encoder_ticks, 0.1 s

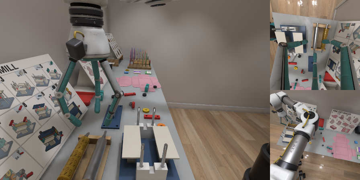R joints 81 36 -91 71 -95 81 -98, 616 -174 169, 0 0 -100, 69 -72 0, 60, tips 0 -37 199, 31 18 200, -32 18 200. Torso joints 461. Base. Camera 633 127 364, -34 -86 -38, -93 35 5
2971,2460,1011,2861,965,2974,935,60,0,-37,199,31,18,200,-32,18,200,461,0,0,2048

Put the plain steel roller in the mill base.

2944,2445,1003,2810,961,2942,668,61,0,-37,199,31,18,199,-32,18,200,461,0,0,2048
